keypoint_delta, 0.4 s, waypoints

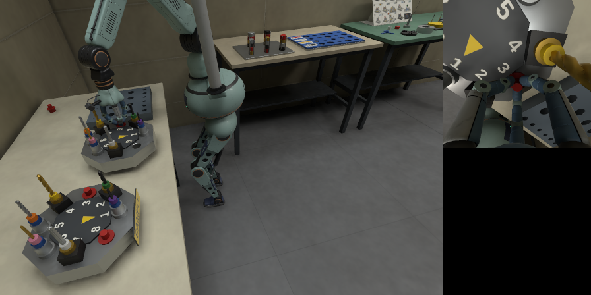R -432 493 786, 0 100 0, -57 0 82, 11, tips 0 -12 146, 12 7 145, -13 7 146. Base. Camera 1437, -3 63 77, 100 5 0

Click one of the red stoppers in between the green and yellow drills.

R500498501505500492494500508t500493500i506504500m495504500 B500500500
